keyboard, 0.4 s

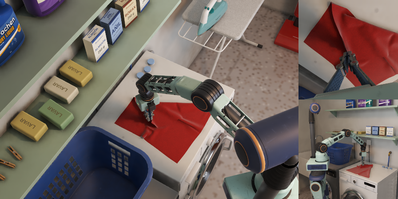R -70 1573 942, 0 100 0, 88 0 47, 1. Camera 2478, -4 83 55, 100 4 0

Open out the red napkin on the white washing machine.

> r2 w2 x1
